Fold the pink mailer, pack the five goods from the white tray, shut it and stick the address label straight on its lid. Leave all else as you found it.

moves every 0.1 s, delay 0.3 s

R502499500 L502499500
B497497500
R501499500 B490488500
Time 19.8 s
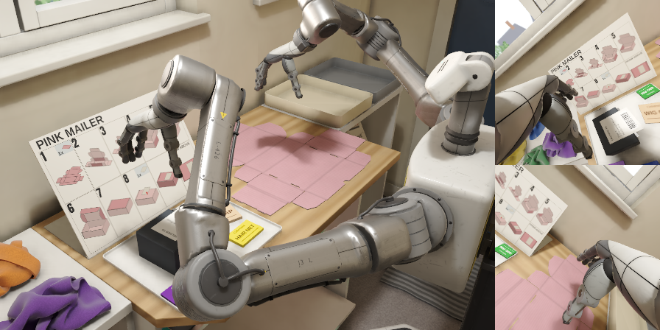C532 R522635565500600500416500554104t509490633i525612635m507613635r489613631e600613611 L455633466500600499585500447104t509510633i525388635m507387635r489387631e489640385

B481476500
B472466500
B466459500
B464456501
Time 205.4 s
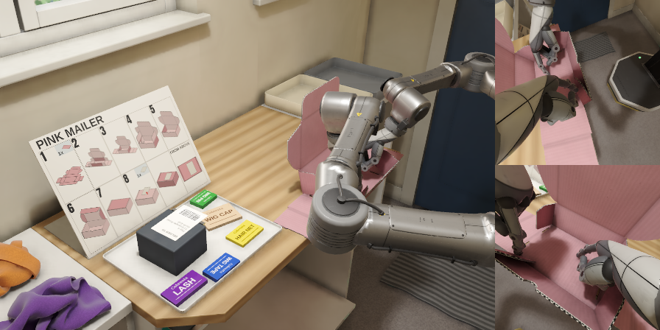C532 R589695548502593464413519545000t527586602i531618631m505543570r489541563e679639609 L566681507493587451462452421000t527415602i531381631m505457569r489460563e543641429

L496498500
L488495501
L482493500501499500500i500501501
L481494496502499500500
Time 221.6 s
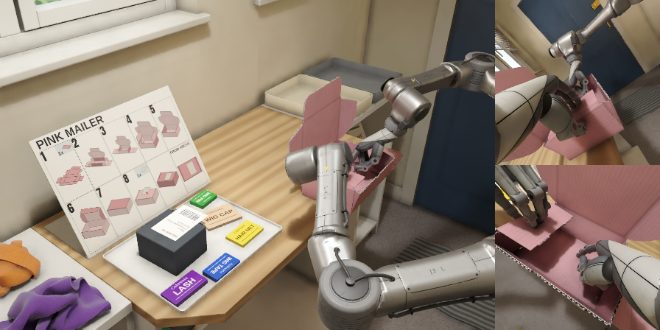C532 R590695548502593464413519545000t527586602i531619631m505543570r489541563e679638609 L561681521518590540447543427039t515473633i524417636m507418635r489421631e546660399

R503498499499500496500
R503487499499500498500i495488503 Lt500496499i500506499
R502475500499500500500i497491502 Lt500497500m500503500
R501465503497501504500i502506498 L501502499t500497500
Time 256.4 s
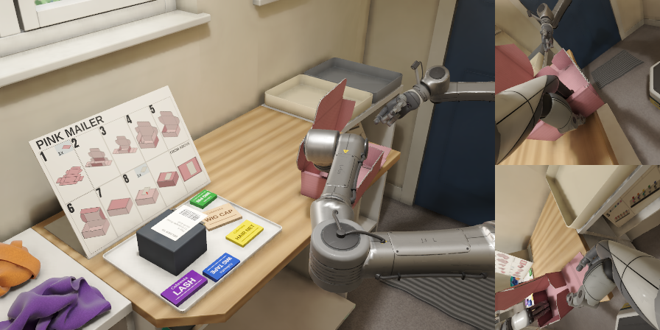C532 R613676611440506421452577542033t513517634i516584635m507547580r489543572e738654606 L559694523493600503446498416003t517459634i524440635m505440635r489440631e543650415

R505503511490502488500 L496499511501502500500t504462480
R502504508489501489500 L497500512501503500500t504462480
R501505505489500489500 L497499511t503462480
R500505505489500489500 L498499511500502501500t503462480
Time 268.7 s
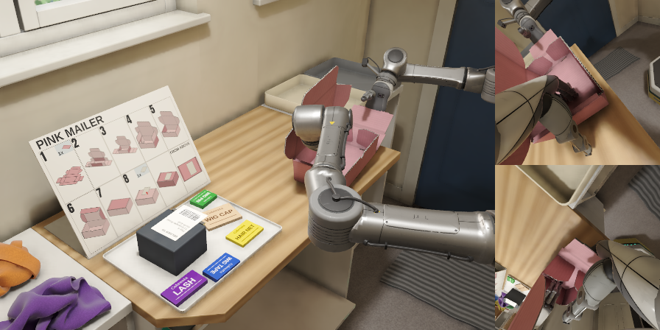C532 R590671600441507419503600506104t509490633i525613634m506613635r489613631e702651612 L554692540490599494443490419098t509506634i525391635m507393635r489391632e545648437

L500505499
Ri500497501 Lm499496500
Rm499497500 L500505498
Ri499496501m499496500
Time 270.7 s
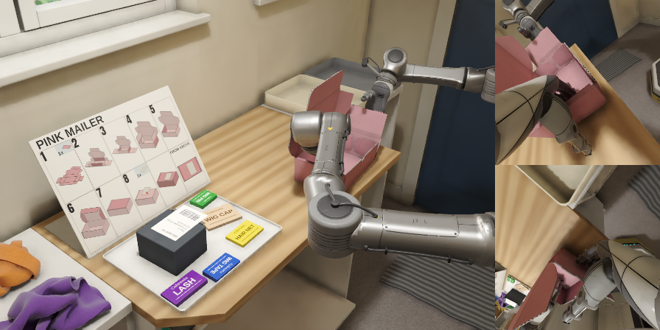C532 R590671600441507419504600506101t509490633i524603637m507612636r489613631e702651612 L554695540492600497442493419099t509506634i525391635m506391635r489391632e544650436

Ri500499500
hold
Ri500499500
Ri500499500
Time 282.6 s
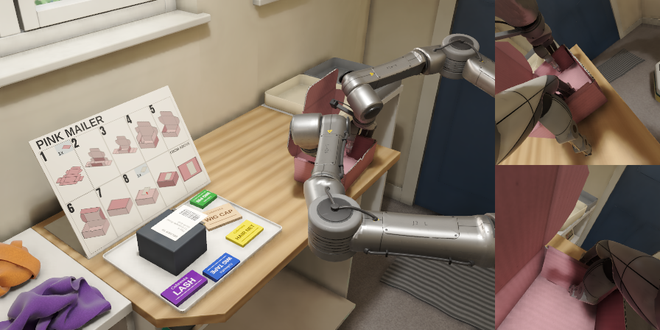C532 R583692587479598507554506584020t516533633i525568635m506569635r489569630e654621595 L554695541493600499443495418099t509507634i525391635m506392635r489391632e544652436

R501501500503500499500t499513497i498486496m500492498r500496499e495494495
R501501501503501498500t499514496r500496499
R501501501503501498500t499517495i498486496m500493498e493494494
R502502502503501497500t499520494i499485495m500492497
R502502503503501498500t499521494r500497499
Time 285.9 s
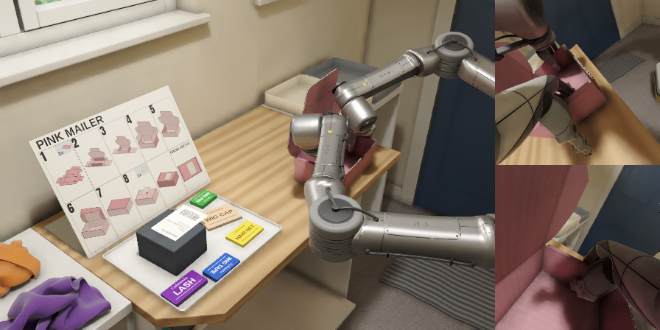C532 R584693588489597522554487583003t517542631i522561636m506561635r489561631e646618589 L554695540493600500443496418099t509507634i525391635m506391635r489391632e544652436

Rt503530485
Rt503530485
Rt503530485
Rt503530485 L501511498
Rt503530485
Rt503530485 L500506499
R500508502t503530485 L500493500498500501500m503504503
R500506501t503530485e497497497 L500479501500500500500
R501504500t503530485 L500466501m500501500
R502503500t503530485e497494495 L500460499500500501500m498498498
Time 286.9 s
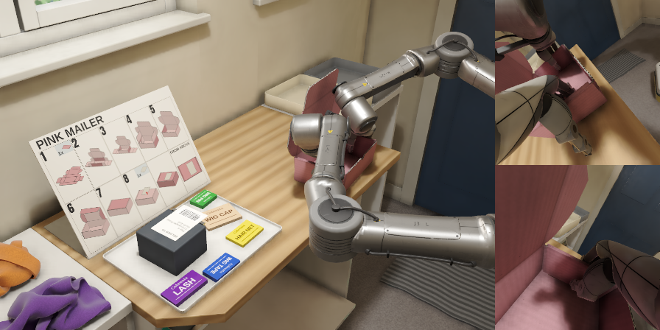C532 R584693588489597522554487583002t517542631i523561635m507561634r489561631e647618589 L554695540493600499443495418099t509507634i525391635m507391636r489391632e544651435

R502501499t503530485 L498457496500498500500m498497498
R502500499t503530485e497495496 L494460489500494499500
Rt503530485 L487471478500488499500
R501500499t503529486i498478490m499489495 L482485468500484498500
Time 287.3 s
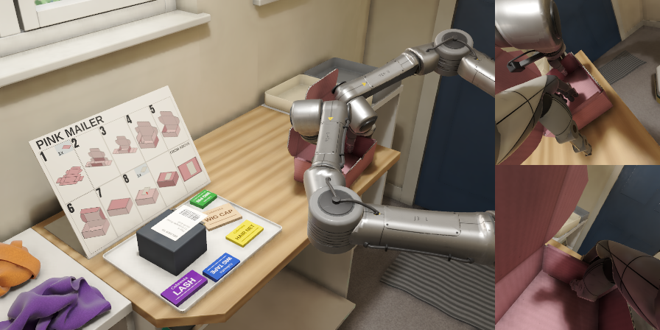C532 R584693588489597522554487583003t517542631i523561635m507561635r489561631e646615587 L553681540492600501444496418098t509506634i525391635m507393636r489391632e544643435

Rt502522491i499483493m499491497r500497499 L480493464500483497500
R501500499t502525489i497481491m499490496 L480496464501482497500e499495459
Rt503529486i496479490m500489495r500496499 L481497464501482498500
R500500499t504531484i498477489m500488494 L481497465500482498500
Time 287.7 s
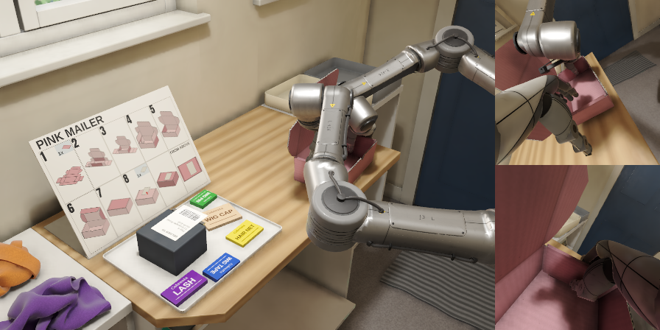C532 R584693588489597522554487583003t517542632i525561636m506561635r489561631e646613587 L547670530495600500460498408099t509506634i525391635m507391636r489391632e543638421

R498500499t504531484r500496498e494500495 L479499469500482498500
R495501498t503530486i501478490m499489495r500496499 L478501474500482498500
R492501497t502523490i499483492m499492496r500498499 L477504480500482499500
R489501497t503526488i499481491m499490495r500497499 L477505484500482500500
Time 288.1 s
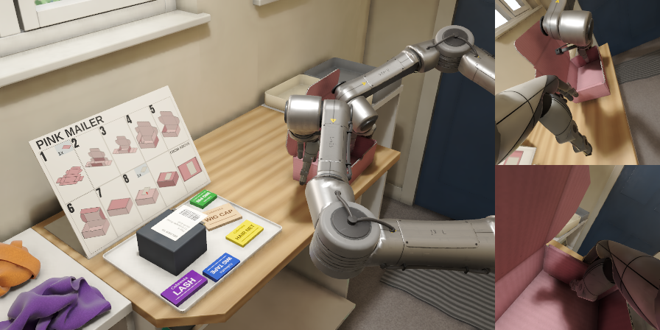C532 R584693587489597522554487583003t517542632i522561635m507560635r489560631e646613586 L538669514498600500486500401099t509506634i525391635m507391636r489391632e545636403

R488501497t503530486i498478490m500489495r500496498 L477505486500482501500
R487500497t504531484m500489494 L477505486500482501500
R486500497t504532484 L477505487501482501500
R486500496t504531484i494480490 L476505487501482501500
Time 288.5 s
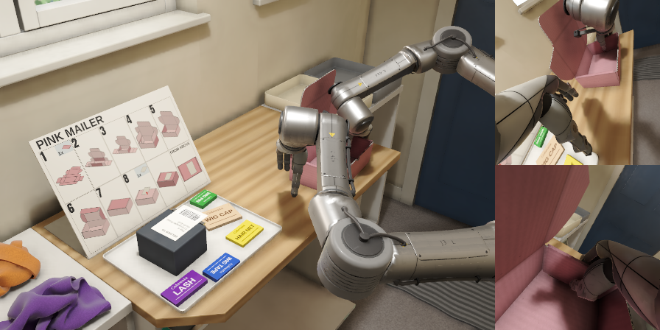C532 R580693586489597522554487583003t517541632i527560635m506560635r489561631e642613583 L528671506500600500514500401099t509506634i525391635m507391636r489391632e546636395

R487500496t503527487i494482491m499490495r500495498 L477506486500482501500
R487500496t503524490i494484493m499491496r500496498 L477506486500482500500e502500494
R487501497t503525488i496483492r500495498 L477505487500482501500
R488501497t503523490i500483493m499492496r500498500 L479505487500481501500
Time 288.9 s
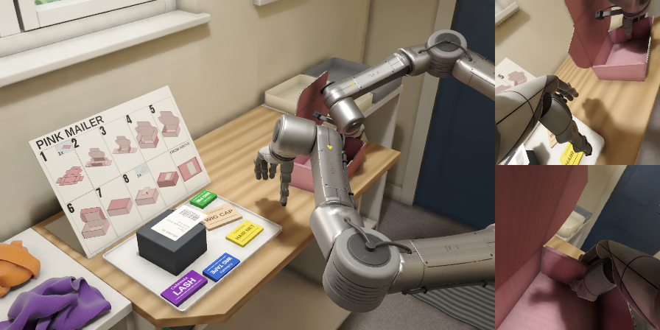C532 R573693584490597522554487583003t517541632i525560635m507561635r489562631e638615580 L516674499499600501543501410099t509506634i525391635m507391636r489391632e548637390

R488501497t504527487i500480491m499491495r500499500 L481509486500481501500
R488501496t504530485i498478490m499490495r500498499 L482510486500483501500
R490501496t504532484i495477489m499489495r500496499 L485510487500486501500
R492501497t505533483r500494498 L490509490500489501500
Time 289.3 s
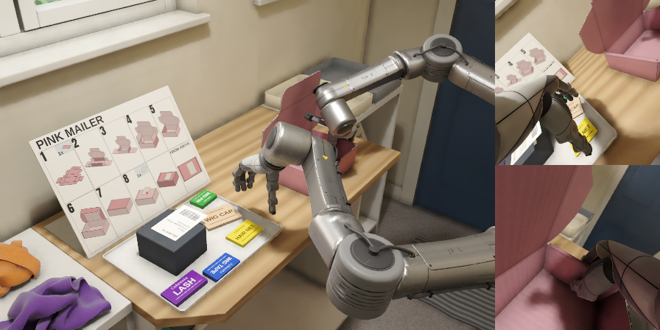C532 R568693583489597522554487583003t517541632i524561636m506560635r489560631e633617576 L508676494499600501564501423099t509506634i525391635m507391636r489391632e548638388

R495501499t505533483m500488494 L494506493500491501500
R498501501t505532483 L497503496500494500500
R500501501t505532483m500490495 L499501499
Rt505532483
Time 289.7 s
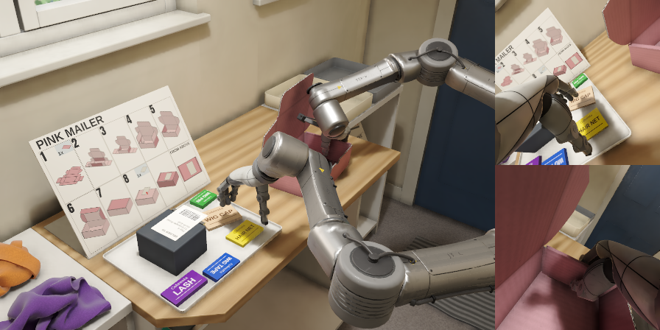C532 R563693581489597522554487583003t517541632i523561635m506560635r488559631e631618573 L501680488498600501578502437099t509506634i525391635m507391636r489391632e549640386

Rt504529486i499479491m499491496r500498500
Rt505532483i499477489m499490494r501498499
Rt505532483r501497499
Rt505532484m500490495
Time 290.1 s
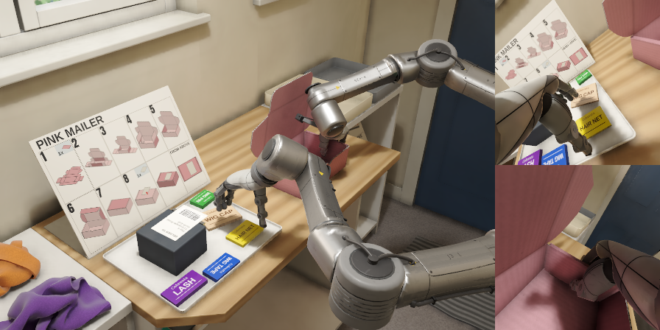C532 R563693581489597522554487583003t517541632i522561636m506560635r489559631e630618572 L501681488499600501580502440099t509506634i525391635m507391636r489391632e549640386

Rt505532483 L502499501
Rt505532483
Rt505532484
Rt505532484
Rt505532484
Rt505532483
Rt505532483
Rt505532483 Lt500501500i500498500m500499500r499514500
Rt505532483 Lt500503500i501497500m500497500r499545488
Rt505532483 Lt500503499i501497500m500496500r500562457
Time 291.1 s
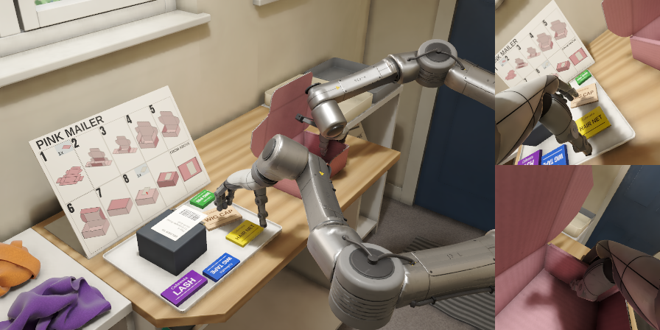C532 R563693581489597522554487583003t517541632i522561636m506560635r489559631e630618572 L501681488498600501580502440099t509506634i525391635m507391636r489391632e549640386

Rt505532483 Lr501545448
Rt505532483 Lr502516461
Rt505532483 Lt500501500
Rt505532483 Lr501500493
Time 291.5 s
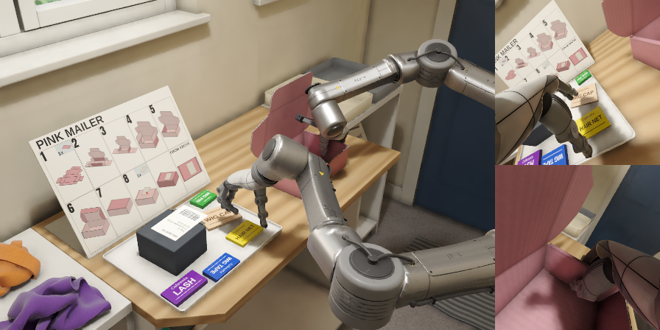C532 R563693581489597522554487583003t517541632i522561636m506560635r489559631e630618572 L501681488498600501580502440104t509509633i526389635m507388636r488455591e549640386

Rt504528487i499480491m500491496r500498499 Lt501496501i500499500m500501500r500499495
Rt501512496i500491497m500496498r500499500 L501500501t501492501i500503500m500504500
R501500500t500499500i500501500m499500500r500501500 L501501501t502490501i500506500m500508500
Rm500501500 L501504500t502490500i500509500m500510500
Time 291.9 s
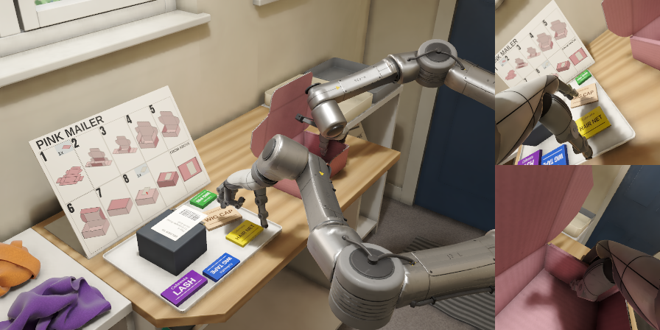C532 R563693581489597522554487583003t517541632i522561636m506560635r489559631e630618572 L501681488498600501580502440103t509507634i526389635m507388636r490456572e549640386

Rr500501500 L501507500t502491500i500509500m500510500
R502497500t500500499i499500500m500501500r500501500 L502509500t500497500i500510500m500510500
R503493499t500498500i499502500m500502500r500502500 L502510500t501497500i500504500m500505500
R503488498t499494500i500507499m500507499r500507500 L501510500t500497500i500504500m500504500
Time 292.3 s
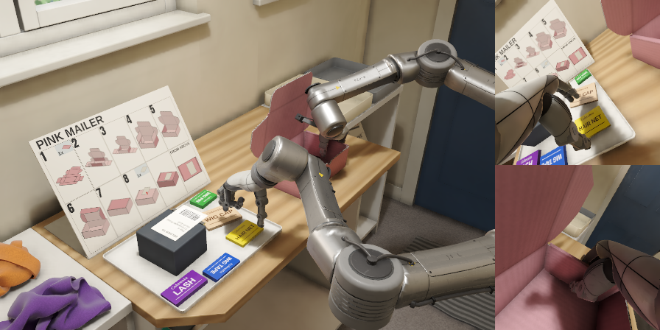C532 R563693581489597522554487583007t517539632i522563636m506562635r489560631e630619572 L501683488499600501580502440080t511496634i525400636m507399636r489456571e549641386

R503484498t498488501i502510499m500510500r500510500 L501510499t500493500i500502500
R504481498t498489502i502509500m500510501r500511500 L501510499500500501500t500501500i500499500m500501500
R504479497t499494502m500506501r500508500e501484494 L501510500t500500499i500500499m500501500
R505478497i501502500e501479491 L501509500t500501500i500501500
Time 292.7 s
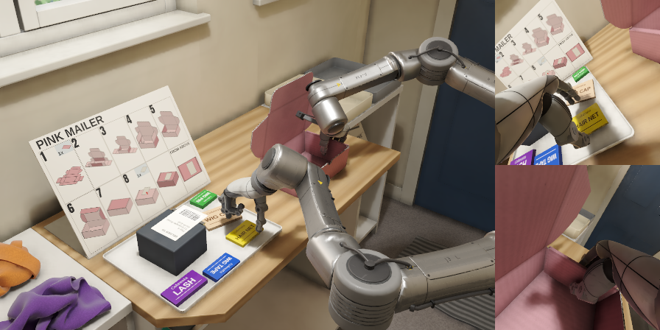C532 R563689581489597522554487583020t516533632i522570635m506568635r489567631e631616572 L501688488499600501580502440069t512491634i525406636m507406636r489456571e549644386

R505477497 L501508499
R505478498i501500500e503484493 L501506500
R505479498e502483490 L501504501
R504485499
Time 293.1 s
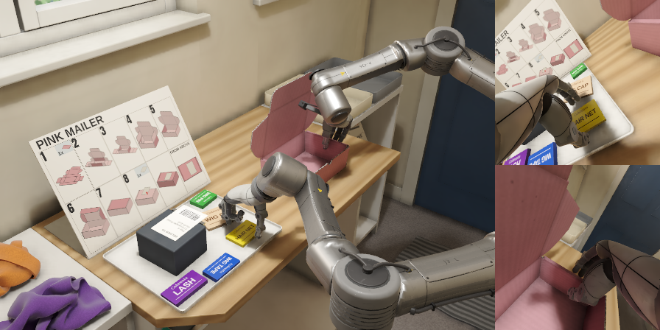C532 R565680579489597522554487583032t515526634i524575635m506574636r489575631e633607571 L500693487498600501580502440069t512492634i525406636m507406636r489456571e549646385

hold
hold
hold
hold
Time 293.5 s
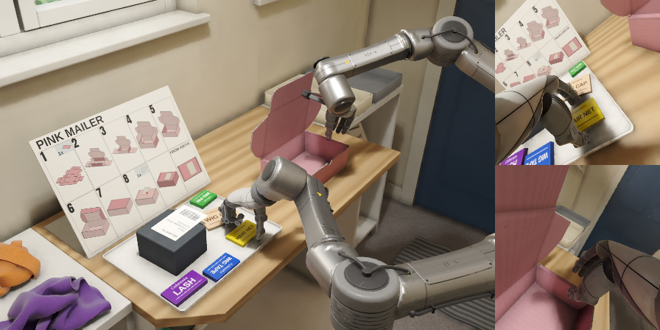C532 R566674579489597522554487583032t515526634i525575635m506574636r489575631e635602568 L500694487498600501580502440069t512492634i525407636m507406636r489456571e549647386

hold
hold
R502499501
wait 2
R502499500
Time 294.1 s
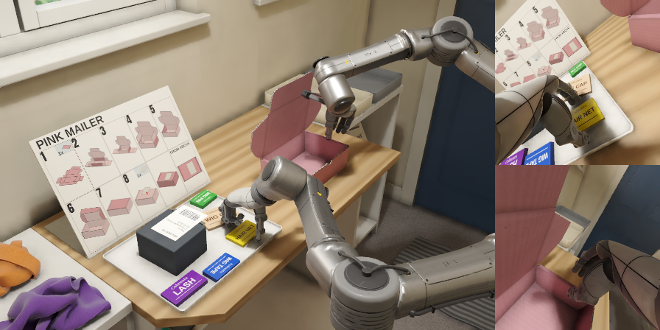C532 R566674579489597522554487583032t515526634i525575635m506574636r489575631e635602568 L500694487498600501580502440069t512492634i525407636m507406636r489456571e549647386

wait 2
L501501500
L501502501
L502502501
L502502500
L501502500
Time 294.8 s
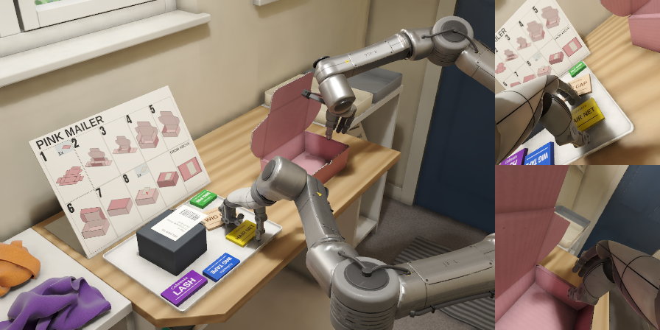C532 R566674579489597522554487583032t515526634i525575635m506574636r489575631e635602569 L500694487498600501580502440069t512492634i525407636m507406636r489456571e549647386

L501499500
hold
hold
hold
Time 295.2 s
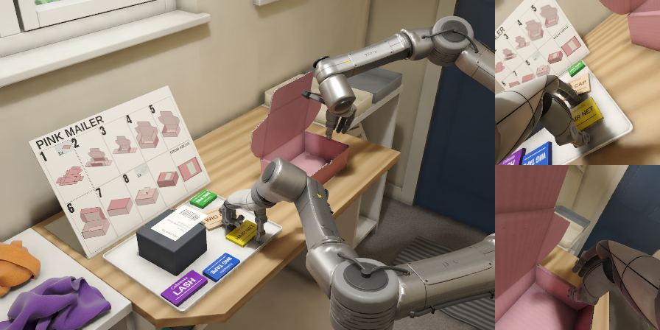C532 R566674579489597522554487583032t515526634i525575635m506574636r489575631e635602569 L500695488498600501580502440069t512492634i525407636m507406636r489456571e549647386

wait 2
Lm500501500
Lt501497500i500504500m500505500
hold
Lt501496500i500504500m500505500
Lt501496500i500504500m500505500
Lt501496500i500505500m500505500
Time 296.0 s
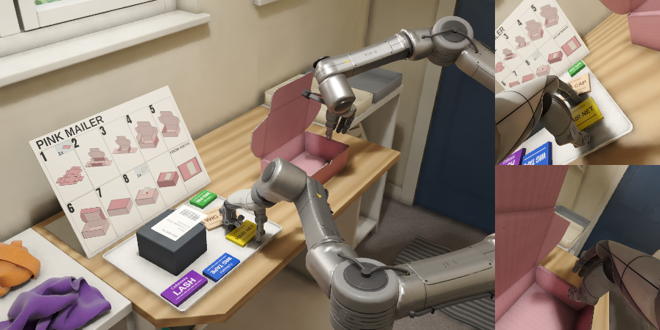C532 R566674579489597522554487583032t515526634i525575635m506574636r489575631e635602569 L500695488498600501580502440063t512490634i525410636m507411636r489456571e549647386

L501499500t501496500i500505500m500506500
Lt501496500i500505500m500506500
Lt501496500i500505500m500506500
Lt500501500i500505500m500500499
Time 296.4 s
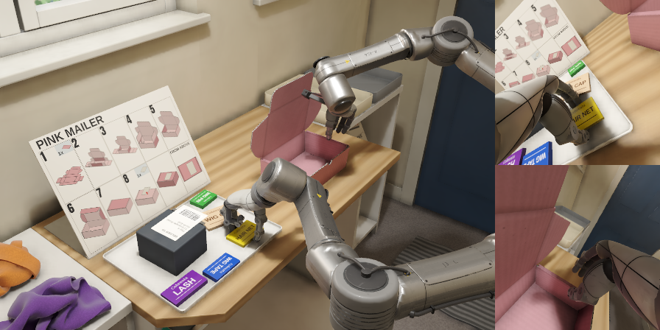C532 R566674579489597522554487583032t515526634i525575635m506574636r489575631e635602569 L500695488498600501580502440055t512487634i525415636m507417636r489456571e549647386

Lt500498500i500501500m500502499
Lt501492500i500502500m500504499r500500499
L502500500t501487499i500504499m500506499r500500497
Lt501486499i500505499m500506499r500500497
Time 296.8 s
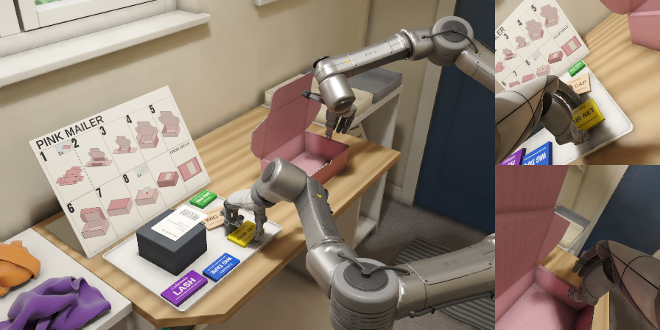C532 R566674579489597522554487583032t515526634i525575635m506574636r489575631e635602569 L500695488498600501580502440053t512488634i526419636m507419635r489456571e549647386

L501500500t501486498i499506498m500508498r500500497
Lt501487498i499506499r500500497
Lt501487498r500500497
Lt501487499r500500497
Lt501486499r500499497
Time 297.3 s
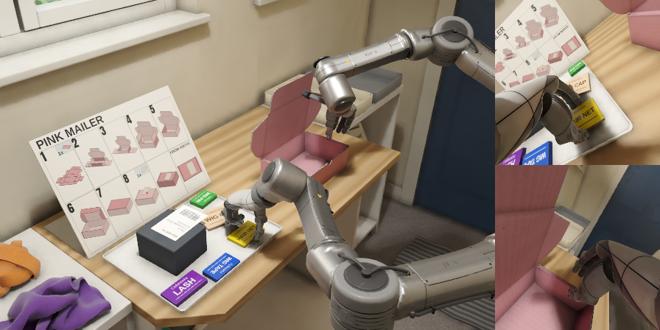C532 R566674579489597522554487583032t515526634i525575635m506574636r489575631e635602569 L500695487498600501580502440050t513486634i525420635m507420635r489456566e549647386

Lt501486499r500499497
Lt501486499r500499497
Lt501487499
Lt501487499r500499499
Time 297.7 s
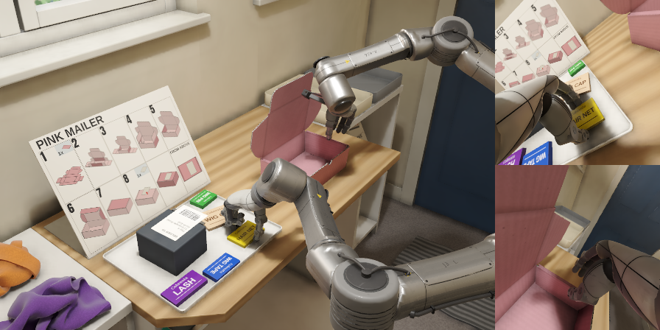C532 R566674579489597522554487583032t515526634i525575635m506574636r489575631e635602569 L500695487498600501580502440050t513486634i525420635m507420635r489455563e549647386

Lt501487499
Lt501487499
Lt501486499
Lt501486499
Lt501486498
R504497503500498501500 L501497500t501487498
R508495507500495503500 L501495500500500500500t501487498
R513493511499493505500 L501491501t501487499
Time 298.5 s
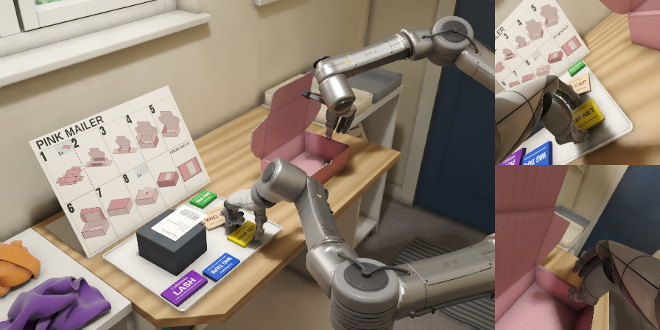C532 R566674579489597522554487583032t515526634i525575635m506574636r489575631e635602569 L500695487498600501580502440050t513486634i525420635m507420635r489454561e549647386

R517491514498491506500 L502489501
R520489517498488507500 L504486503
R523488518499486508500 L505483505t501486499
R523489519498486509500 L509478512t501486498
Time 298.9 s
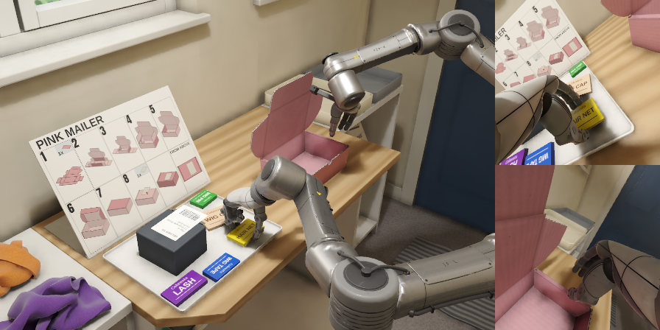C532 R570671583481596519546492588032t515526634i525575635m506574636r489575631e644598575 L500693488498600501580502440050t513486634i525420635m507420635r489454561e549646386

R521489519498486509500 L514474520t501487498
R517490518498486509500 L520474529500501500500t501487498
R513491516498486509500 L525478535t501487499
R508493515498486509500 L526481539500501500500e492495537
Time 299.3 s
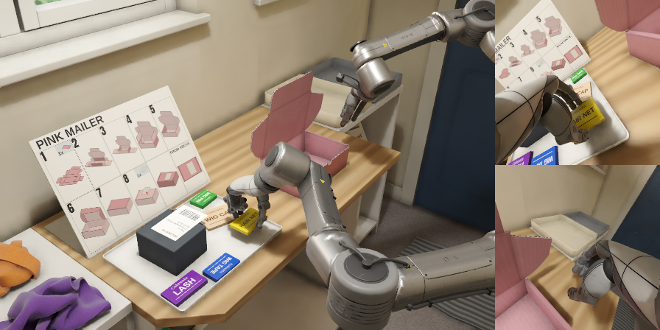C532 R578667591465593511527498596032t515526634i525575635m506574636r489575631e665593588 L504684493498600501580502440050t513486634i525420635m507420635r489454561e547643390

R505493515498486509500 L526483541
R503493514498486509500 L526485541500501501500t501486499
R502493514498486509500 L528487540t501486498
R502492514498485509500 L529489539500501500500t501487498e499494541
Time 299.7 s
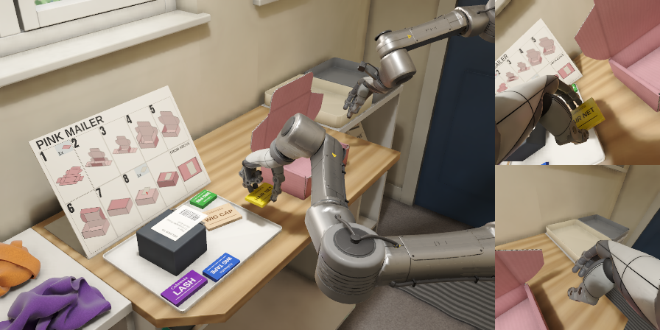C532 R580663597452588500506503600032t515526634i525575635m506574636r489575631e682594596 L514676509498600501579502439050t513486634i525420635m507420635r489454561e544641404

R502492514498485509500 L530493538t501487498
R502492514498486510500 L531496539t501487499
R501493515498486510500 L530498539
R501493515498486509500 L530500538
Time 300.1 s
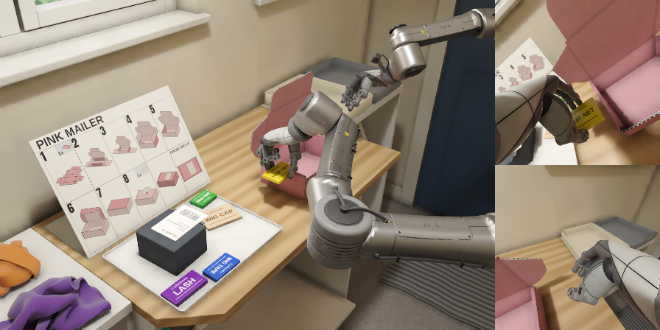C532 R580660603443581486483506598032t515526634i525575635m506574636r489575631e697600601 L526672527498600501579502438050t513486634i525420635m507420635r489454561e543639422

R501493514498485509500 L531500537t501486499e508498541
R501493513498485510500 L532499537t501486499
R500493513497486510500 L532499539t501487499
R500493513498488509500 L530504539
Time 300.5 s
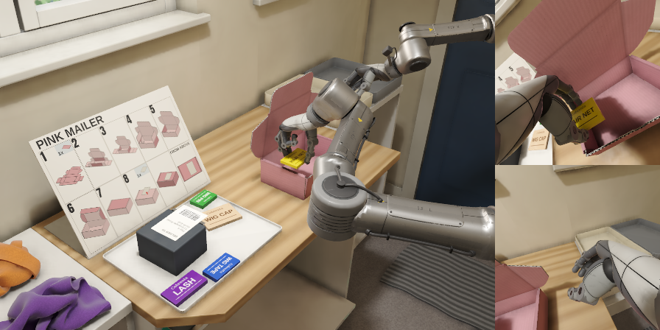C532 R580657608438573471462505592032t515526634i525575635m506574636r489575631e707607604 L539672544498600501579502438050t513486634i525420635m507420635r489454561e545638440

R500494512498490508500 L526509538t501487498
R499495507499492506500 L519521531t501487498
R499497504499495504500 L511535524t501487498e511517523
R499498501499497503500e499510503 L503539515t501487499
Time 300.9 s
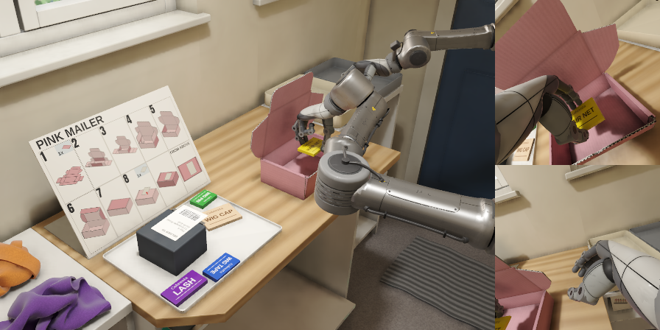C532 R580654613437564457445501583032t515526634i525575635m506574636r489575631e713615607 L551673562498600500579502438050t513486634i525420635m507420635r489454561e551639458

L499536507
L498527502
L498520500t501487499
L499511500t501487499
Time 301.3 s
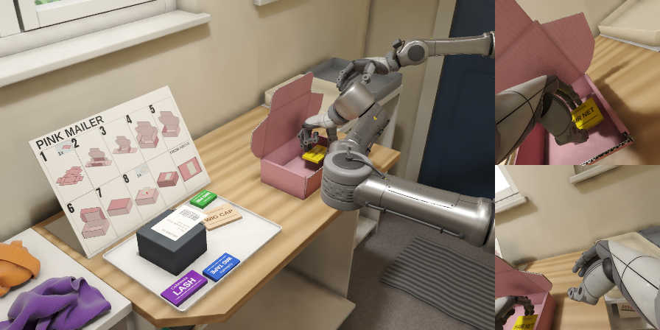C532 R580653615436561453441500580032t515526634i525575635m506574636r489575631e714619608 L554689570498600501578502438050t513486634i525420635m507420635r489454561e555646465

L500507499t501487498
L500504498t501487498
L500501498t501487499
hold
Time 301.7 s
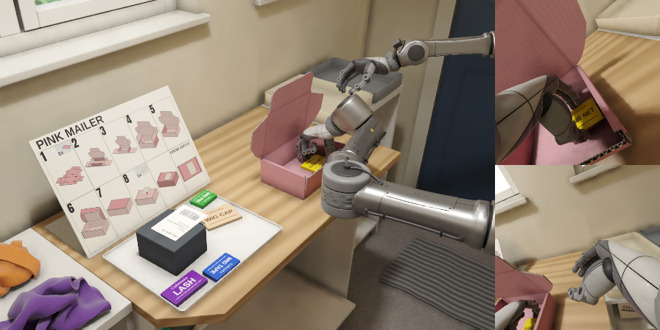C532 R580654615436561453441500580032t515526634i525575635m506574636r489575631e714619608 L553695570498600501578502438050t513486634i525420635m507420635r489454561e555650465

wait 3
R499498497
hold
R499499497
R500499498
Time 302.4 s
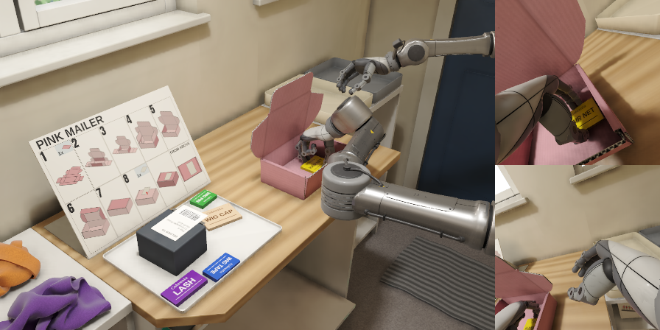C532 R580654615436561453441500580032t515526634i525575635m506574636r489575631e714619608 L553695570498600501578502438050t513486634i525420635m507420635r489454561e555650465

hold
Lt501487499
L500499499t500494500i500502500m500503500
L501498500t500501500i500499500m500500501
